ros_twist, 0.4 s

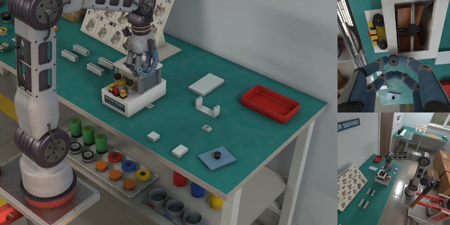R 717 -41 153, 0 -6 -100, 100 -9 0, 18, tips 19 -17 146, 18 17 146, -18 5 142, -18 -5 142. Base. Camera -389 -1053 1100, 62 51 -59, 64 -76 2

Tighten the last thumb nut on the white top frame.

twist: {linear: {x: -0.011, y: 0.003, z: 0.000}, angular: {x: -0.01, y: 0.00, z: -0.74}}
gripper: {position: 0.003}
thumb: {thumb_x: 0.000, thumb_y: 0.000, thumb_z: 0.000}
index: {index_x: 0.003, index_y: -0.001, index_z: 0.000}
middle: {middle_x: 0.000, middle_y: 0.000, middle_z: 0.000}
ring: {ring_x: 0.000, ring_y: 0.000, ring_z: 0.000}
cmd_vel: {linear: {x: 0.000, y: 0.000}, angular: {z: 0.000}}
